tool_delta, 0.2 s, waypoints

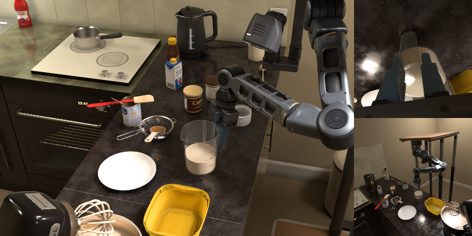R 105 929 1199, -17 98 -11, 51 0 -86, 26. Camera 1921, -2 57 82, 100 3 0

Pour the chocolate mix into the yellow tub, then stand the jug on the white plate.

R481487511494501466474
